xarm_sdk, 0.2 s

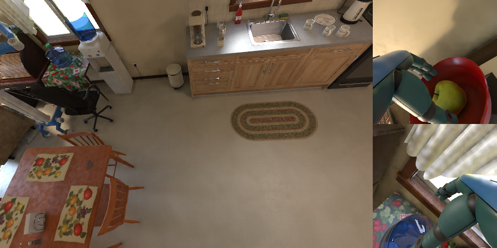R 557 -293 1249, 0 0 -100, 100 0 0, 96, tips 15 -12 123, 21 106 124, 4 106 125. L 760 316 1253, 14 2 -99, -98 -17 -14, 81, tips 15 1 124, 21 -95 126, 4 -95 126. Base. Camera -1387 -2428 2206, 46 9 -88, -4 -99 -12
right.set_servo_cartesian([556.8, -293.3, 1248.9, -179.9, 0.0, 90.0])
right.set_gripper_position(850)
right.move_thumb(15.0, -12.0, 123.1)
right.move_index(21.2, 105.6, 124.3)
right.move_middle(4.0, 106.3, 125.3)
left.set_servo_cartesian([759.9, 315.9, 1253.5, -171.8, -0.1, -80.1])
left.set_gripper_position(719)
left.move_thumb(15.4, 1.2, 124.4)
left.move_index(21.2, -94.7, 125.8)
left.move_middle(4.1, -95.1, 125.6)
base.move(0.0, 0.0, 0.0)

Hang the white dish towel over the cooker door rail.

right.set_servo_cartesian([556.8, -293.6, 1248.9, -179.9, 0.0, 90.0])
left.set_servo_cartesian([760.3, 316.1, 1294.3, -171.9, -0.1, -80.1])
left.set_gripper_position(717)
left.move_thumb(15.5, 1.0, 124.5)
left.move_index(21.2, -95.1, 125.9)
left.move_middle(4.1, -95.6, 125.5)
base.move(0.2, 0.0, 0.0)
